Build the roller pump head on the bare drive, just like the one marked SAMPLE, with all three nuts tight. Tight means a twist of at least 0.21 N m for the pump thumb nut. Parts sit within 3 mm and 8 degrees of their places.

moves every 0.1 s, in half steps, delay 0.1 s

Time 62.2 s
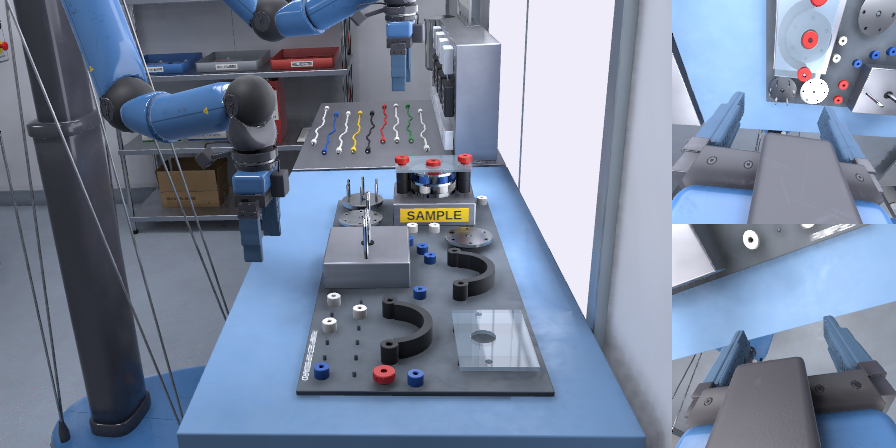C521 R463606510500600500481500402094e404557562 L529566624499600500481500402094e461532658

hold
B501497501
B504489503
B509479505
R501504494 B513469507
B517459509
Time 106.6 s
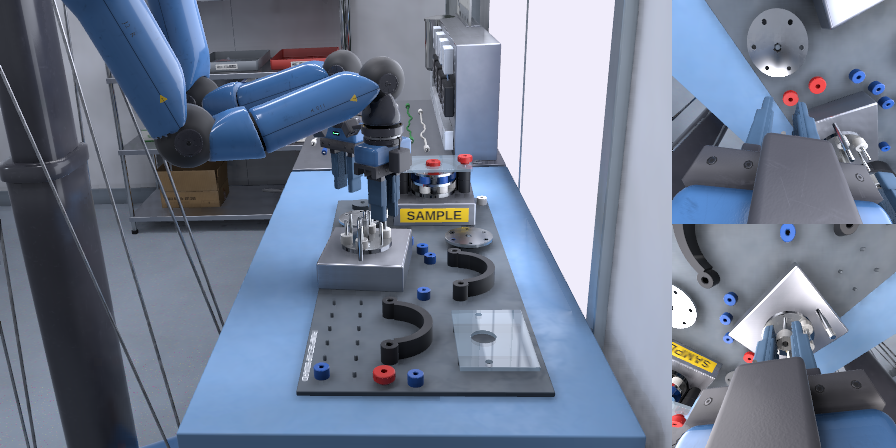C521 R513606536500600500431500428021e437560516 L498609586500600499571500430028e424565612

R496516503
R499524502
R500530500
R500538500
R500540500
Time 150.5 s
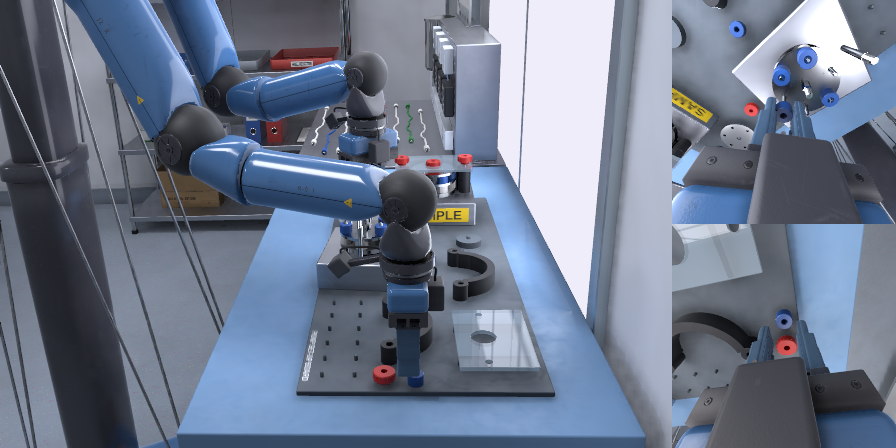C521 R515628454500600500491500400032e444555489 L507606553499600501414500450021e442559596

hold
hold
hold
R501510498 L499508502
R500520496 L498518504
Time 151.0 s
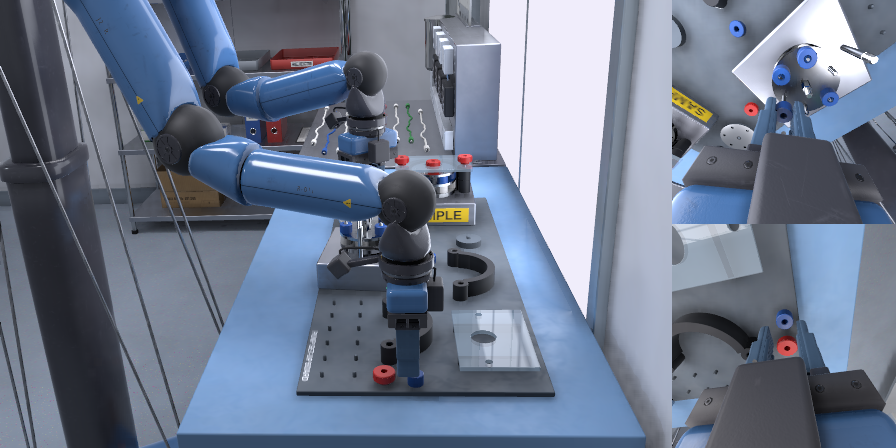C521 R515629454500600500491500400032e444555489 L507606553499600501414500450021e442559596

R500524496 L497526501
R501522498 L498528499
R500514500 L500526500
L500522500
L499512502
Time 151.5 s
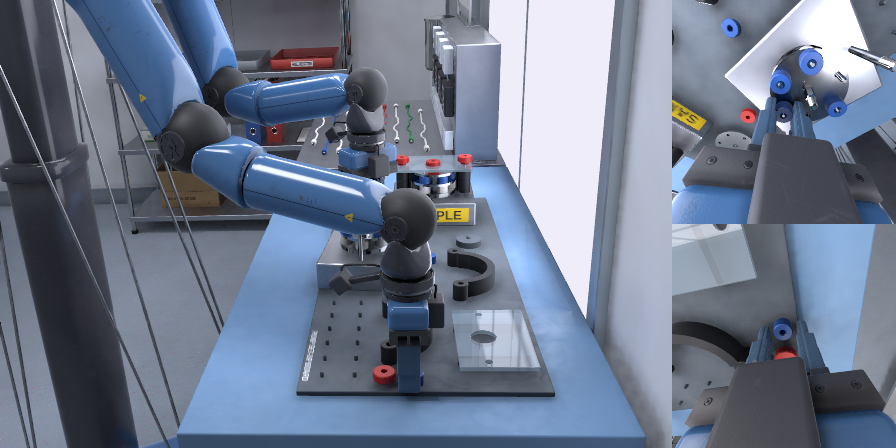C521 R515634453500600500491500400032e446554488 L507614553499600501414500450021e441559597

L499504502
hold
hold
L500500500500500500500
hold
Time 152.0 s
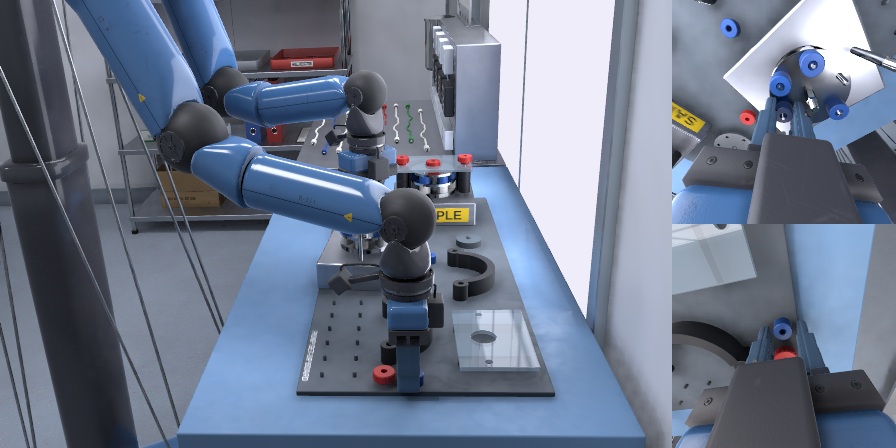C521 R515634453500600500491500400032e446554488 L507613553500600500414500450021e441560597

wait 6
R500500500500500500483 L500500500500500500515
L500500500500500500507
hold
hold
R500498500
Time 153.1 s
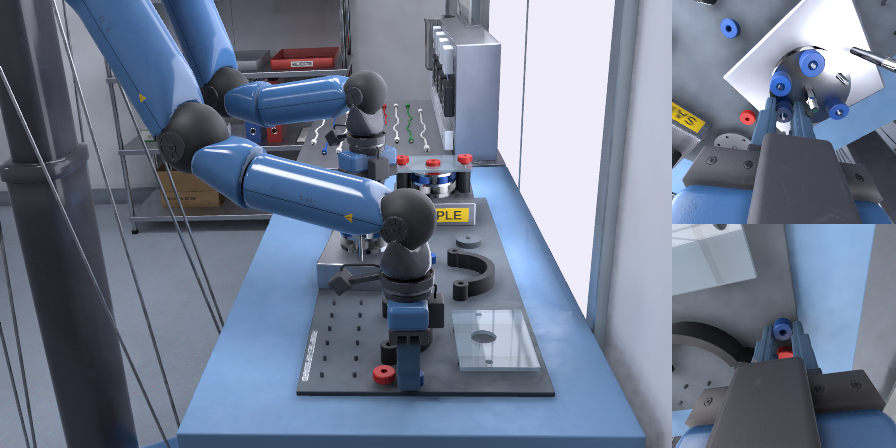C521 R515634453500600500491500400021e446554488 L507614553500600500414500450033e441560597

R500486500 L500488500
R499466502500500500492 L499472502
R498438504 L500450504
R499412506500498500500 L499430511
R494408526501486503500 L498432535
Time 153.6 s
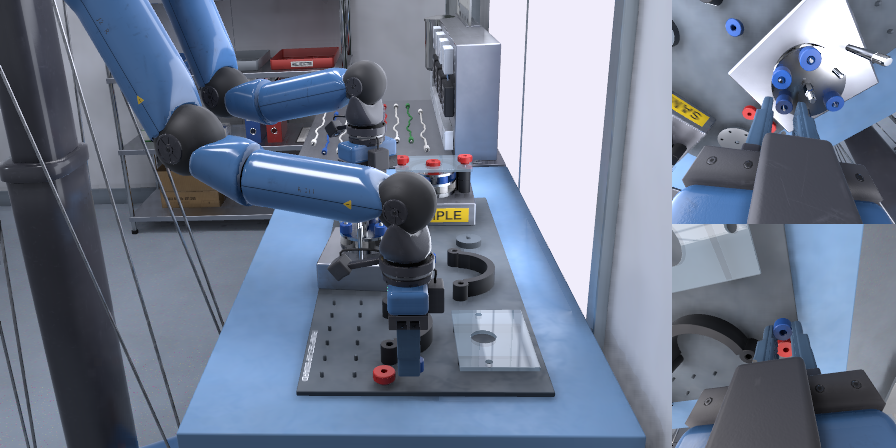C521 R515623453500600499491500400021e443556489 L507606553500600500414500450028e441559597

R490420557501470503500 L500452564
R485442584500458500500 L501476585
R484464601500450500500 L500494596
R482478609501446503500 L500520582
R482482609501444503500 L500548558
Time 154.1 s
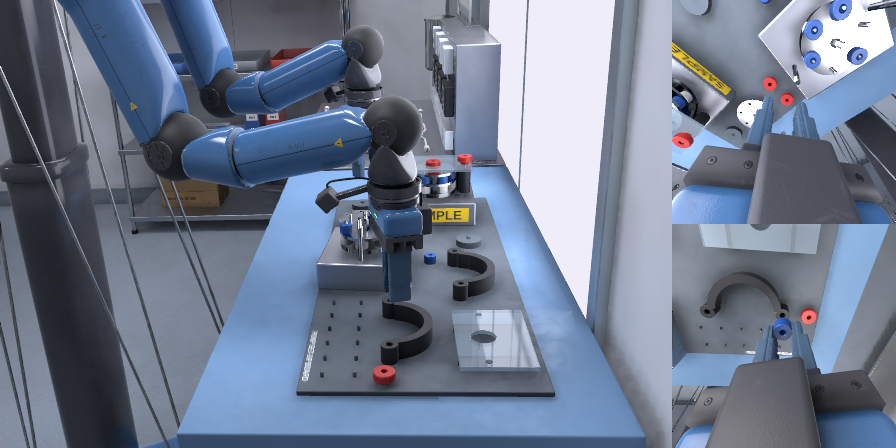C521 R512607473500600499526499403021e436560499 L507597573500600500414500450028e437562605

R483484607502444501500 L500558531
R483484607502444501500 L499550511
R485484608502446501500 L500532500
R484482610502444501500
R482480609502444501500 L500502500
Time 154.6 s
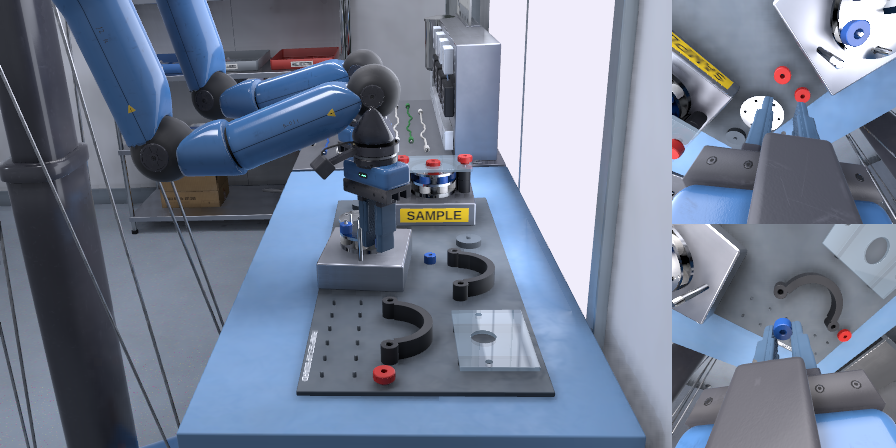C521 R507602502500600499571499429021e430563507 L507609579499600500414500450028e434563607

R480482608502444501500
R481490607500446500500
R484502601500450500500
R489522573502464501500
R495542533502482501500
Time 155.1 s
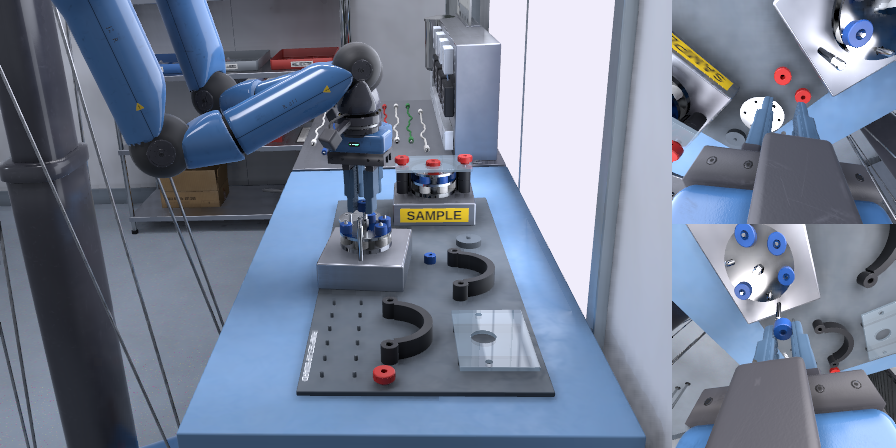C521 R503600530500600499596499471021e428563513 L507609579500600500414500450028e434563607

R498538508
R500518500
R500502500
hold
hold
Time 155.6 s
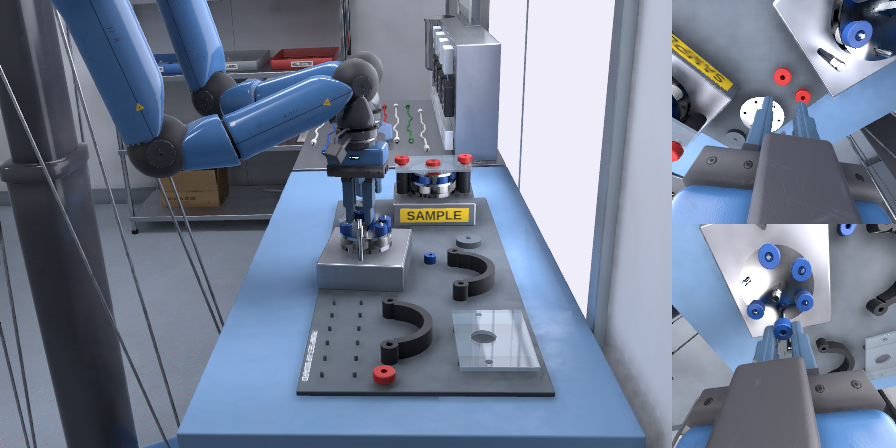C521 R503606532500600499597500475021e427563513 L507609579500600500414500450028e434563607

hold
R500508500
R499518497
R499526497
R500528500
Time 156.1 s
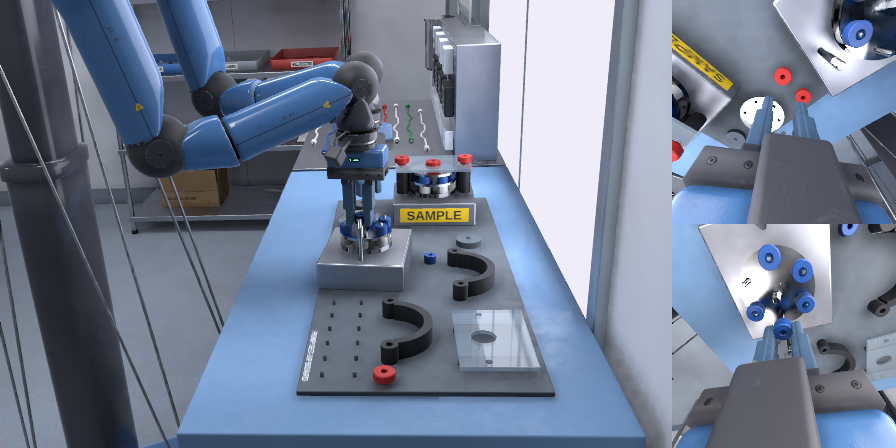C521 R503608532500600499597500475021e427563513 L507609579500600500414500450028e434563607

R500526500
R500522500
R500512500
hold
hold
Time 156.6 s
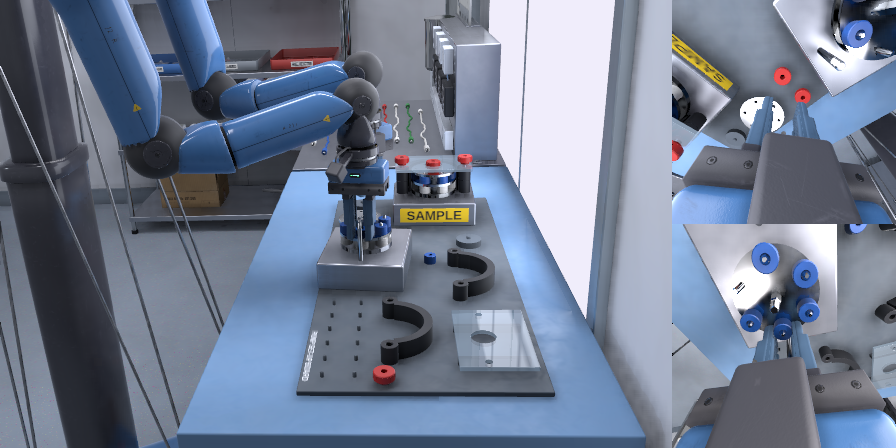C521 R503613532500600499597500475021e426563512 L507609579500600500414500450028e434563607

R500500500
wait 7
R500500500500500500514
R500500500500500500507
hold
hold
hold
hold
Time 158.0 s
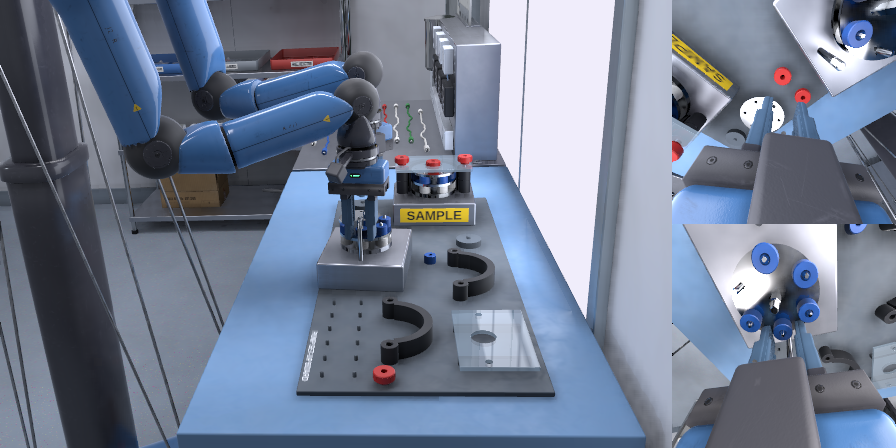C521 R503613532500600499597500475028e426563512 L507609579500600500414500450028e434563607

R500494500
R498478499
R503462504500504500500
R522452513500524500500
R545456522500546500504
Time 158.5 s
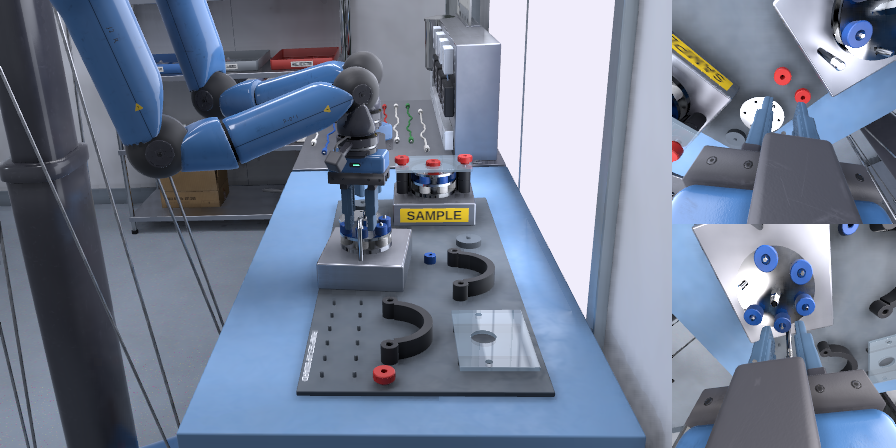C521 R505606533500600499595500468028e429563513 L507609579500600500414500450028e434563607

R565480532500564500500
R574506539500576500500
R578516541500580500500
R576520540501580498500
R574530536501578498500
